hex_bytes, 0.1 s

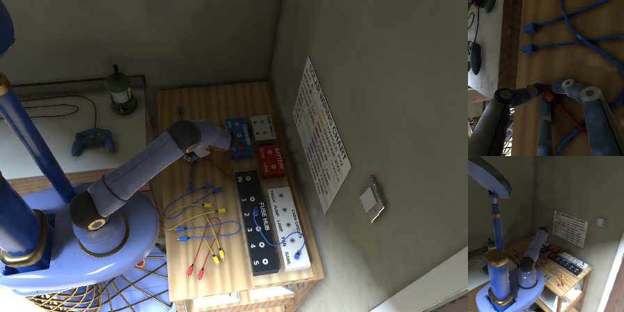R -144 1300 910, -65 69 31, 63 72 -28, 18, tips 0 -13 146, 17 9 146, -17 8 145. Base. Camera 2098, 3 83 56, 100 -4 0

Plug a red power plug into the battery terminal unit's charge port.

7FC7E47E4800800800FFF80084D7D079A7C67BD8657C77B8800800800
